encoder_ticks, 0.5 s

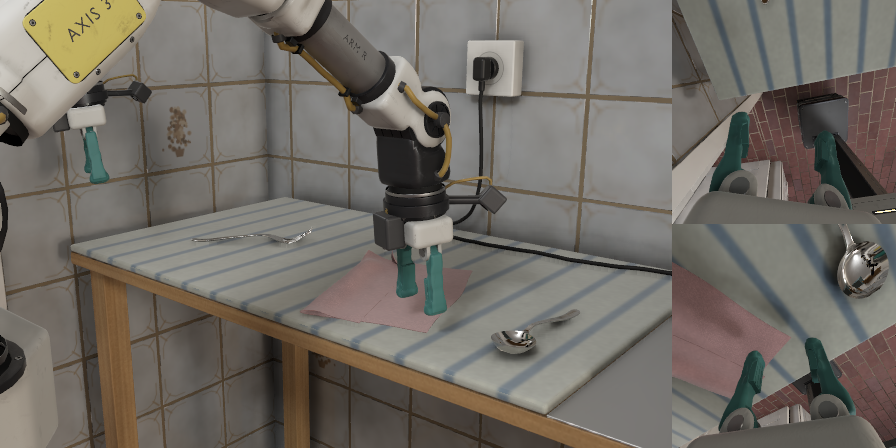R joints -1 43 -6 83 4 49 18, 559 -213 45, 8 -2 -100, -41 -91 -1, 46. L joints 12 19 -6 102 7 54 -46, 470 285 139, 9 -4 -99, -43 -90 0, 72. Torso joints 622. Camera -87 -669 320, 72 65 -24, 67 -75 -1
2039,2535,1978,2996,2095,2608,2251,46,2179,2262,1985,3213,2126,2668,1522,72,622

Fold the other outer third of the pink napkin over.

2038,2557,1976,2981,2096,2609,2261,46,2179,2262,1985,3212,2126,2668,1522,72,621
